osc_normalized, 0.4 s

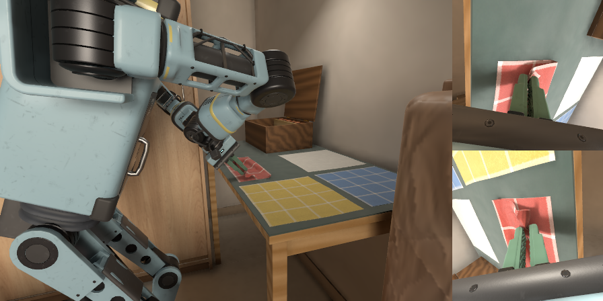R 373 85 808, 67 0 -74, -74 0 -67, 8. L 382 256 806, 67 0 -74, 74 0 67, 4. Base. Camera 151 -660 1073, 22 95 -24, 97 -24 -6

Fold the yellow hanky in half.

[-0.003, -0.015, 0.016, -0.003, 0.041, 0.000, 0.61, -0.007, -0.009, 0.019, -0.004, 0.039, 0.000, 0.61, 0.000, 0.000, 0.000]
